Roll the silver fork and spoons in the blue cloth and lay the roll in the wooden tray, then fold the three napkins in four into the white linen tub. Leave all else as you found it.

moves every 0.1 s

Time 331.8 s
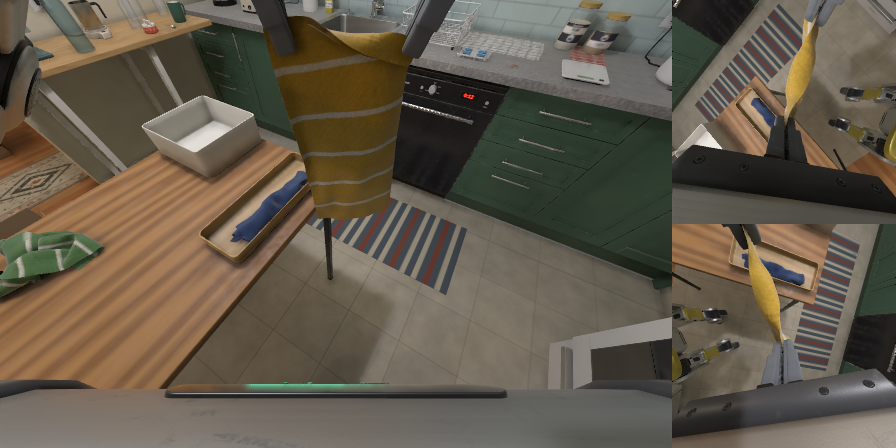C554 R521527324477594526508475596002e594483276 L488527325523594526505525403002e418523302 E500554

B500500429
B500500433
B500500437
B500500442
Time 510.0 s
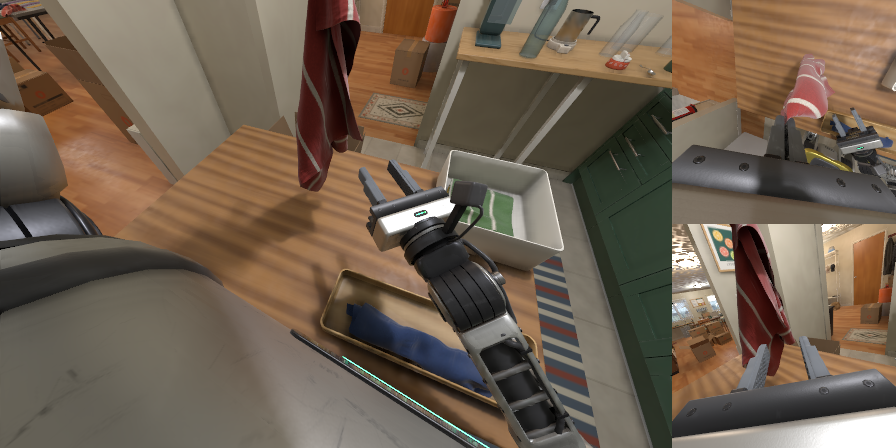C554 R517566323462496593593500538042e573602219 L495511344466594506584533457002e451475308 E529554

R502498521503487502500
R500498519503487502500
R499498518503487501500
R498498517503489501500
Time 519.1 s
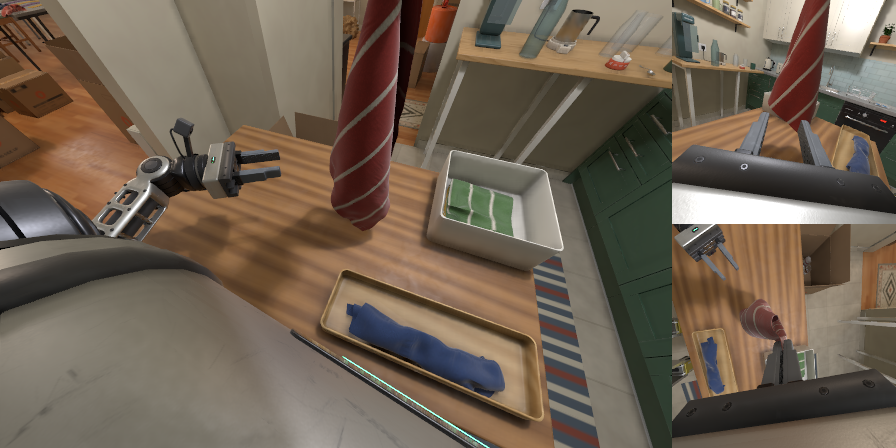C554 R521511342492594535525468592002e560489267 L473579341598500518518500402042e400585261 E529554

hold
hold
hold
hold
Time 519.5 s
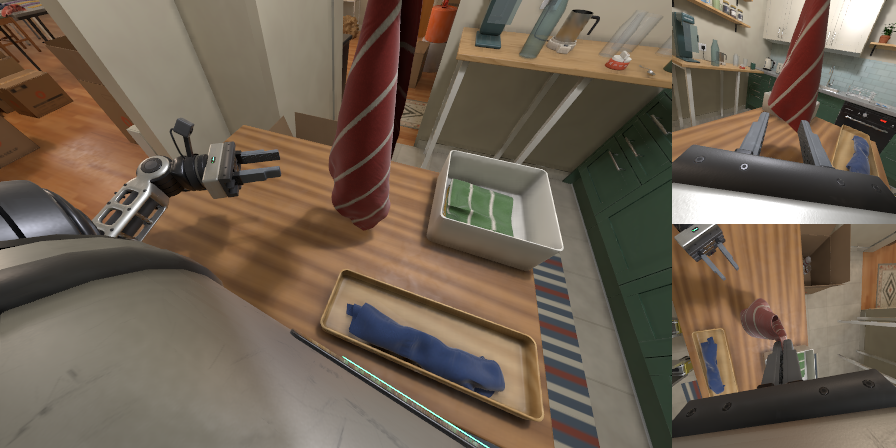C554 R521511342492594535525468592002e560489267 L473579341598500518518500402042e400585261 E529554

R500500500502494498500
R500500500505488496500
R501500500507486495500
R500500500507486496500
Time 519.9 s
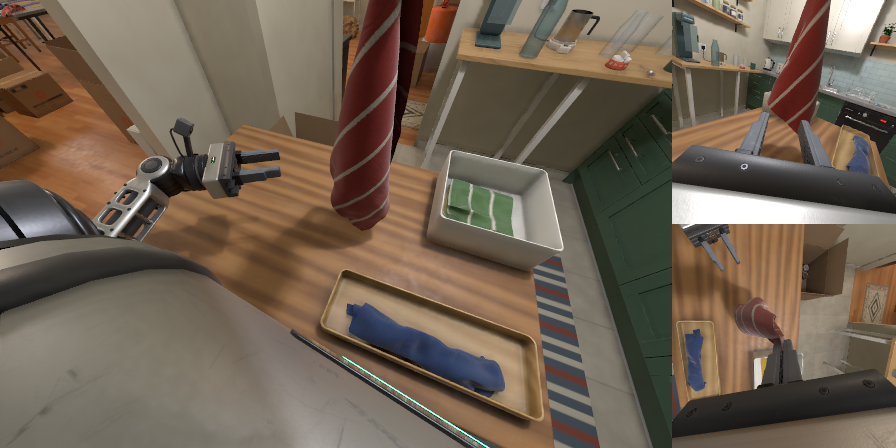C554 R521511342492591540508460591002e564489266 L473579341598500518518500402042e400585261 E529554

R500500500506487496500
R500500500506487495500
R500499500506486495500e511498495
R500499500506486495500
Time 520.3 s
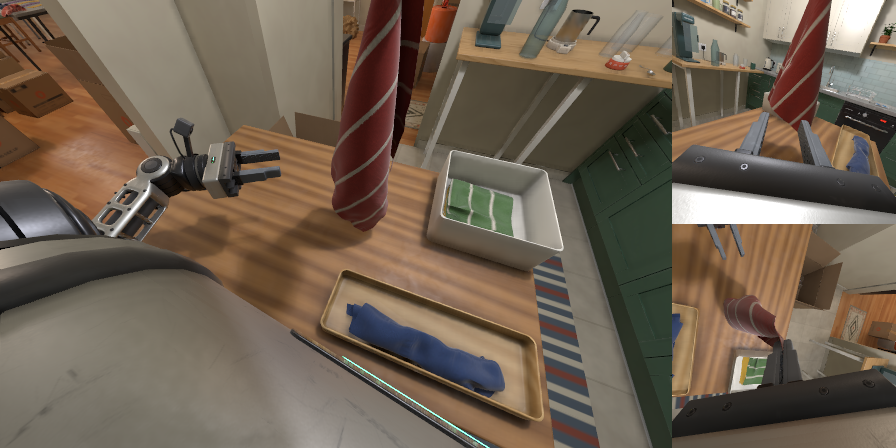C554 R521511342489588546486453587002e569489265 L473579341598500518518500402042e400585261 E529554

R500500499506487495500
R500500500505488494500
R500500500505487493500
R500500500505487492500
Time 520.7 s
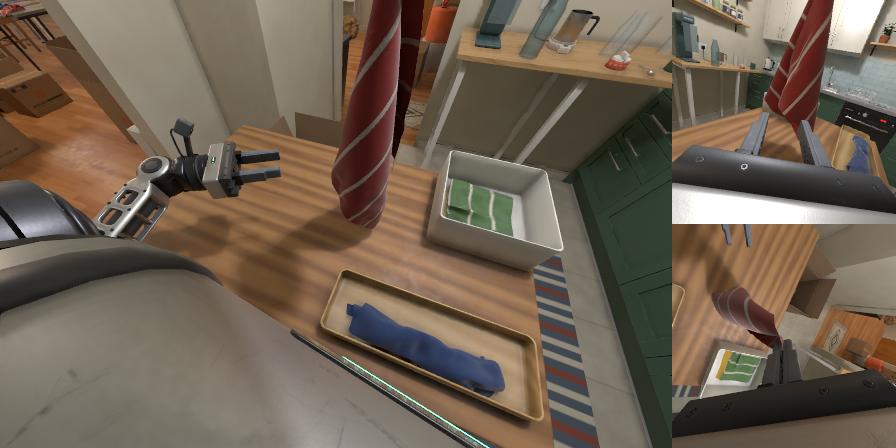C554 R521511342488585551465448578002e573490264 L473579341598500518518500402042e400585261 E529554

R500500500505488492500
R500500500505488493500
R499500500505487493500
R500500500505487492500
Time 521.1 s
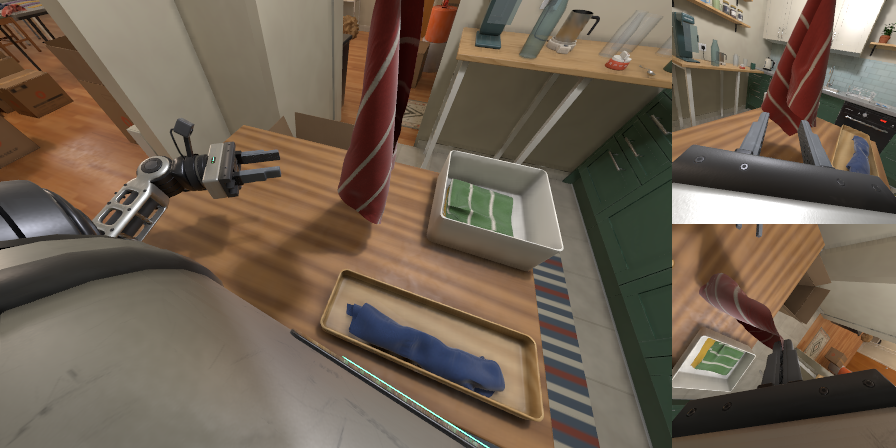C554 R521511342488583555446448566002e575490263 L473579341598500518518500402042e400585261 E529554

R500500500504488491500
R500500500504489490500
R500500500504489490500e500496497
R500499500504489490500
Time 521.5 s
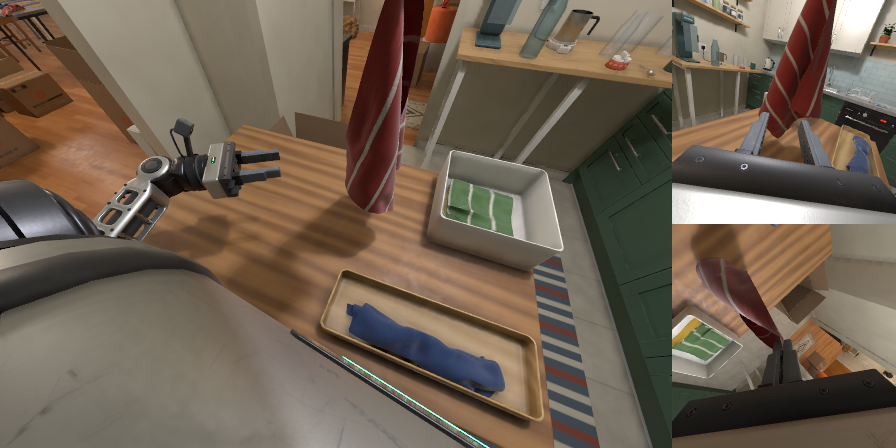C554 R521511342490581558429454552002e576490263 L473579341598500518518500402042e400585261 E529554

R500499499504489490500
R500500500503488490500
R500500500503488490500
R500500500504489490500
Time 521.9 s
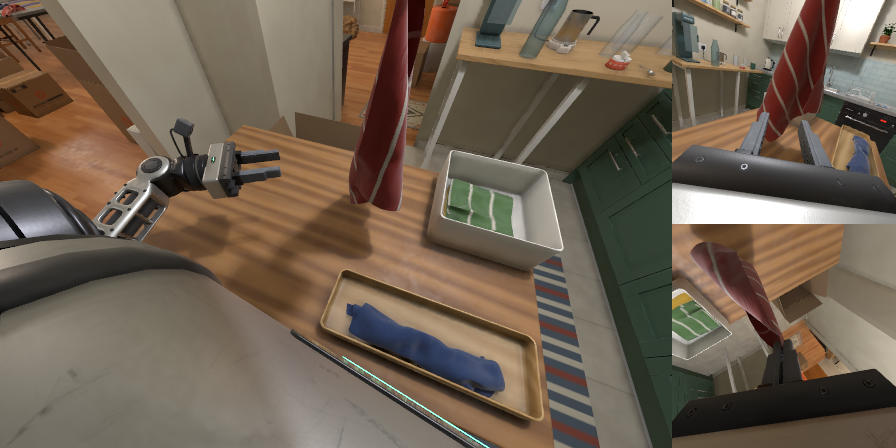C554 R521511342492579561414464537002e576490262 L473579341598500518518500402042e400585261 E529554

R500500500504490489500
R501500500503491488500
R500500500502491488500
R500500500502491487500
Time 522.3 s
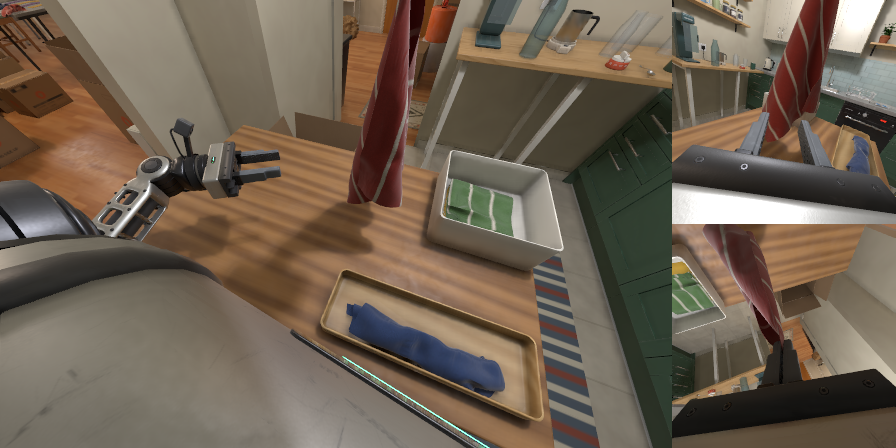C554 R521511342497577563405478523002e576489262 L473579341598500518518500402042e400585261 E529554

R500500500502491487500
R499500499503491488500
R500500500503491488500
R500500500502492488500
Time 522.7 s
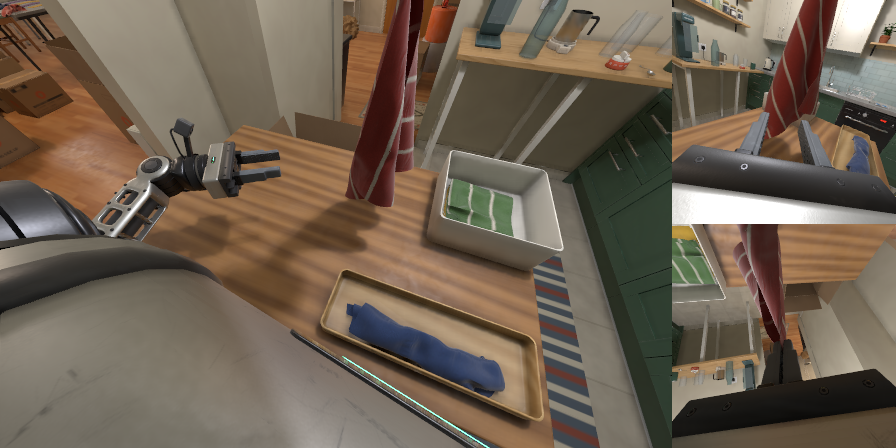C554 R521511342503575566401496509002e574488262 L473579341598500518518500402042e400585261 E529554

R499500500501495492500
hold
hold
hold
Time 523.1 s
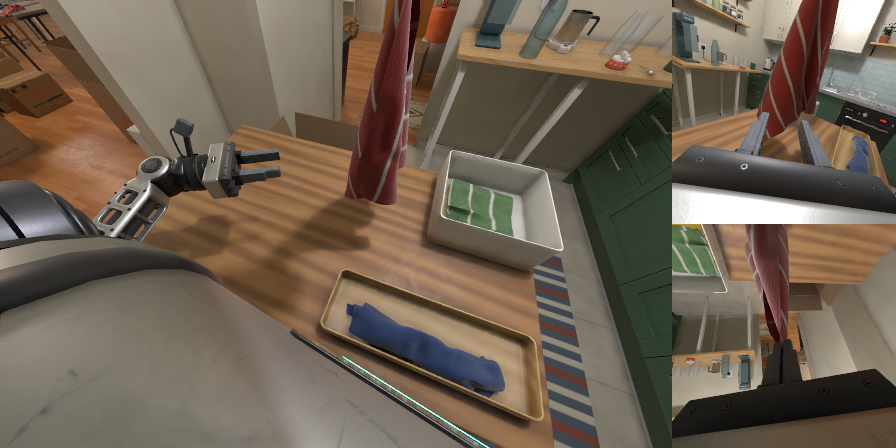C554 R521511342505574567400501506002e573487262 L473579341598500518518500402042e400585261 E529554

hold
hold
hold
hold
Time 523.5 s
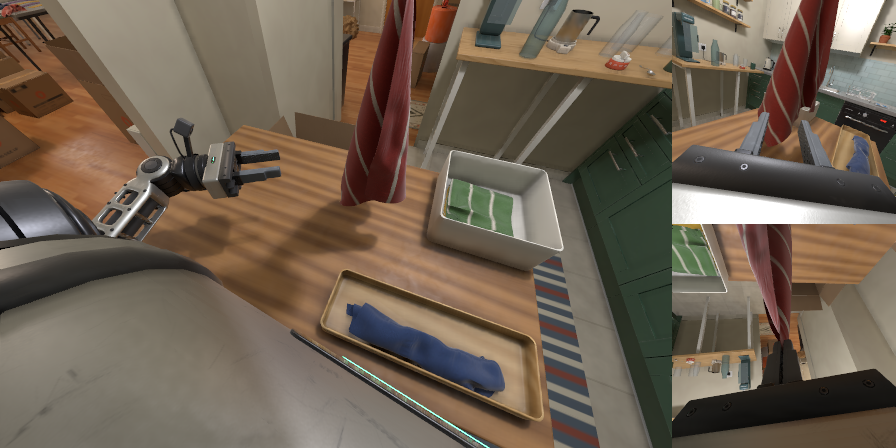C554 R521511342505574567400500506002e574487262 L473579341598500518518500402042e400585261 E529554

hold
hold
hold
hold
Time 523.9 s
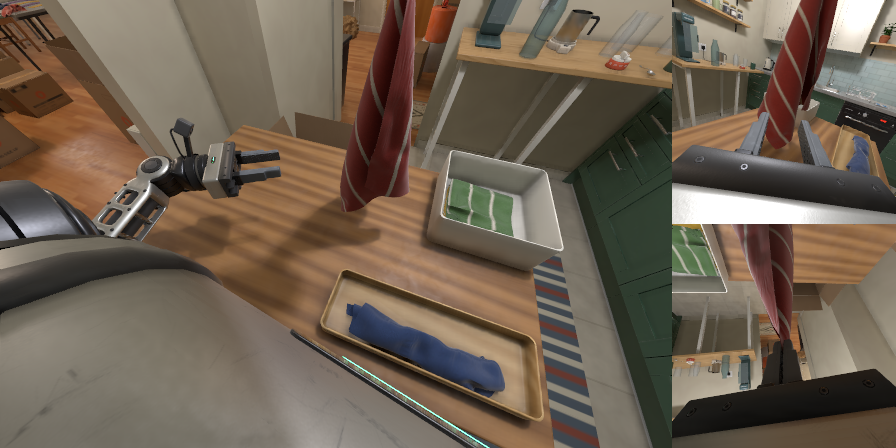C554 R521511342505574567400500506002e574487262 L473579341598500518518500402042e400585261 E529554

hold
hold
hold
hold
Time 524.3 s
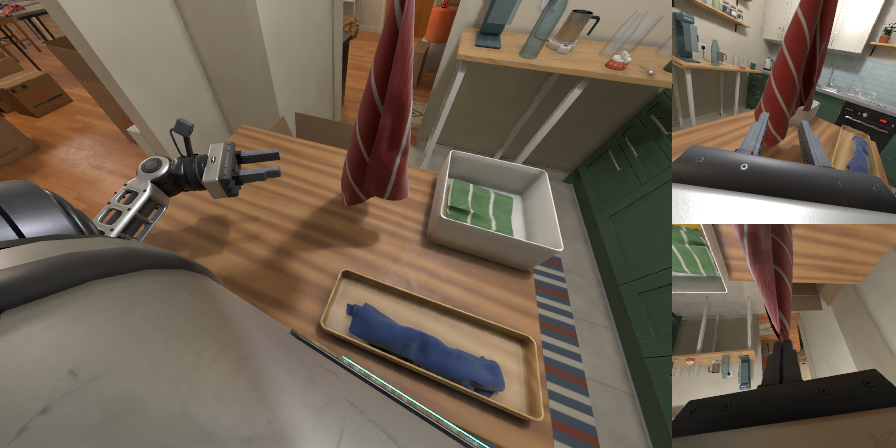C554 R521511342505574567400500506002e574487262 L473579341598500518518500402042e400585261 E529554

hold
hold
hold
hold
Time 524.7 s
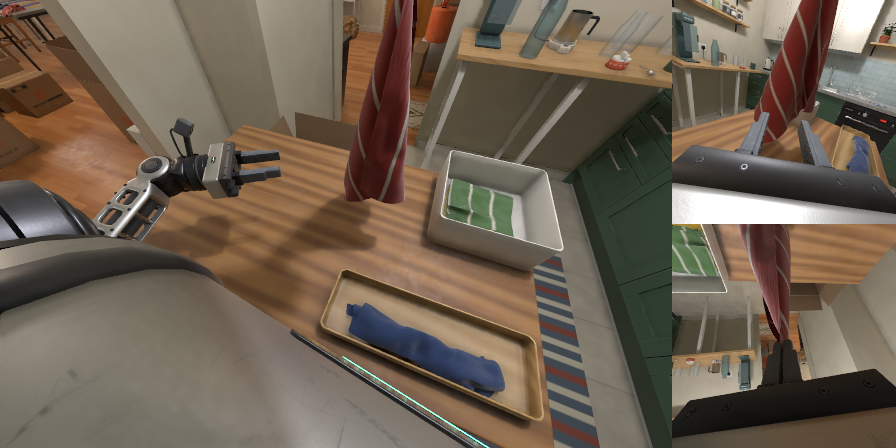C554 R521511342505574567400500506002e574487262 L473579341598500518518500402042e400585261 E529554

hold
hold
hold
hold
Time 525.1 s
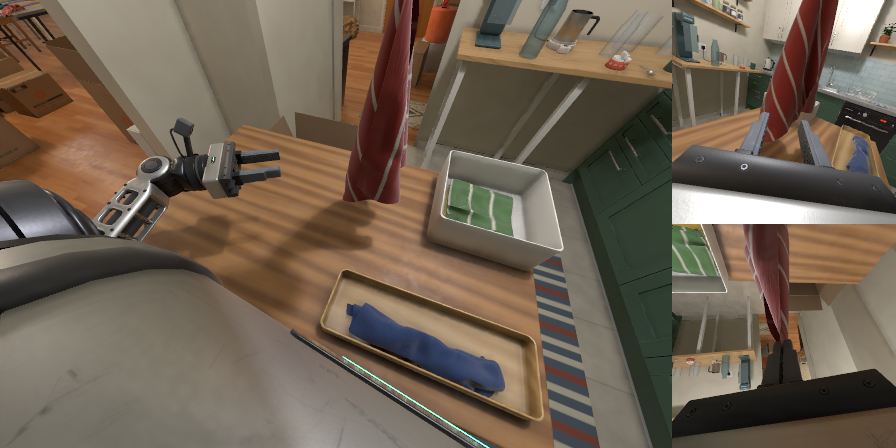C554 R521511342505574567400500506002e574487262 L473579341598500518518500402042e400585261 E529554

hold
hold
hold
hold
